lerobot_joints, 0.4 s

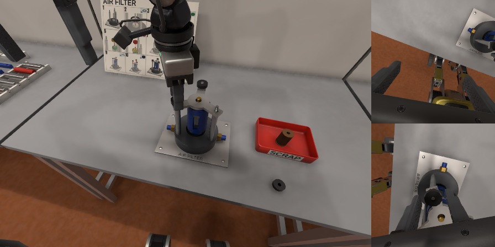R joints 125 1 -115 88 -52 71 146, 395 52 184, 0 0 -100, 95 30 0, 42. L joints -16 134 43 114 -44 89 -134, 331 229 314, 0 0 -100, 0 -100 0, 110. Torso joints 408. Base. Head 5 50. Camera 117 7 427, 64 6 -77, 9 -100 0
{"right_j1.pos": 124.8, "right_j2.pos": 0.7, "right_j3.pos": -115.0, "right_j4.pos": 88.2, "right_j5.pos": -52.2, "right_j6.pos": 71.2, "right_j7.pos": 145.5, "right_grip.pos": 38, "left_j1.pos": -15.7, "left_j2.pos": 133.6, "left_j3.pos": 42.6, "left_j4.pos": 114.2, "left_j5.pos": -44.1, "left_j6.pos": 88.6, "left_j7.pos": -133.7, "left_grip.pos": 100, "t1.pos": 407.9, "forward.pos": 0.0, "left.pos": 0.0, "turn_left.pos": 0.0, "pan.pos": 4.9, "tilt.pos": 50.0}

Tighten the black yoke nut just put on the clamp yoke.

{"right_j1.pos": 121.1, "right_j2.pos": 2.4, "right_j3.pos": -110.8, "right_j4.pos": 88.3, "right_j5.pos": -57.1, "right_j6.pos": 74.5, "right_j7.pos": 119.2, "right_grip.pos": 38, "left_j1.pos": -15.7, "left_j2.pos": 133.6, "left_j3.pos": 42.6, "left_j4.pos": 114.2, "left_j5.pos": -44.1, "left_j6.pos": 88.6, "left_j7.pos": -133.7, "left_grip.pos": 100, "t1.pos": 408.0, "forward.pos": 0.0, "left.pos": 0.0, "turn_left.pos": 0.0, "pan.pos": 4.9, "tilt.pos": 49.9}
